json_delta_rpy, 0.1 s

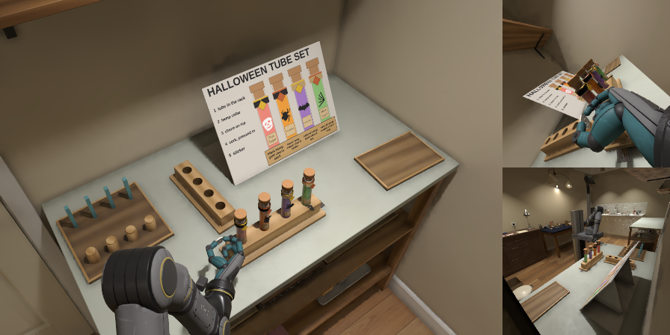R 415 -314 112, 99 -12 -3, -12 -99 -6, 7, tips 15 24 91, 15 51 92, 5 36 58. Base. Camera -72 -62 960, 55 -39 -74, -58 -82 0

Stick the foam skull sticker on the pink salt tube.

{"arm": {"position": {"x": -8.3, "y": -8.6, "z": 0.5}, "rotation": {"roll": -0.2, "pitch": -0.1, "yaw": -0.2}, "grip": 0.05}}
